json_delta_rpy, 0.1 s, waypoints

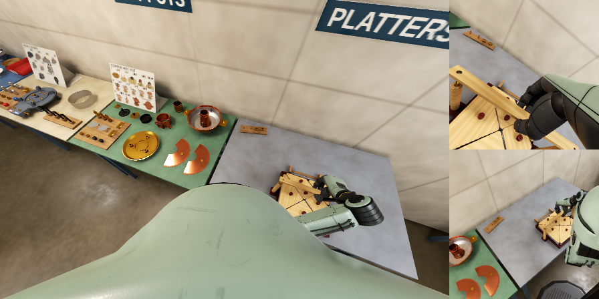R 304 -442 1013, 1 2 -100, 92 -40 0, 20, tips 20 35 149, 31 74 150, 8 75 150, -13 52 68. Base. Camera 99 -1 1715, 54 -1 -84, -1 -100 0

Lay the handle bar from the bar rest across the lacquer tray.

{"arm": {"position": {"x": -0.2, "y": -1.1, "z": -2.1}, "rotation": {"roll": -0.5, "pitch": 0.0, "yaw": 0.0}, "grip": 0.05, "thumb": {"thumb_x": 2.7, "thumb_y": 21.1, "thumb_z": -6.3}, "index": {"index_x": -2.1, "index_y": -12.0, "index_z": -4.0}, "middle": {"middle_x": -0.4, "middle_y": -8.5, "middle_z": -3.9}, "ring": {"ring_x": 0.0, "ring_y": -0.8, "ring_z": 0.5}}}
